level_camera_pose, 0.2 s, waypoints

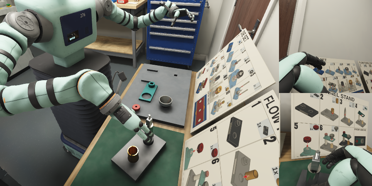R 9 393 309, 44 86 26, 53 -2 -85, 48, tips 13 9 105, 18 70 106, 3 70 105. L 209 241 856, -20 39 -90, -83 42 37, 81, tips 13 10 103, 18 -89 104, 3 -89 105. Camera 492, -1 63 77, 100 1 0
R502598327544586526553498415048t500500500i500500500m500500500 L552560464480539410417542537081t500500500i500500500m500500500

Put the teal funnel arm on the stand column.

R496581331539588526560497420078t500485500i500514500m500515500
